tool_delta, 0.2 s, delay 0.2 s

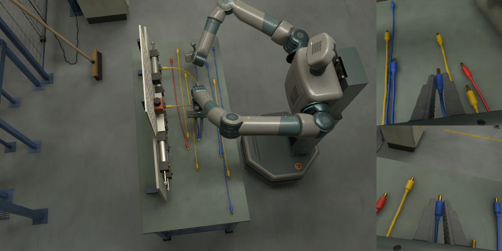R -42 1798 1231, -16 72 67, 98 3 21, 14. L -7 1798 672, -1 72 -70, -100 -2 0, 15. Base. Camera 2715, -4 93 38, 100 4 0

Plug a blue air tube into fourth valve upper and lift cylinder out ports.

R520488422530493479486 L531510431472496523486 B500500500
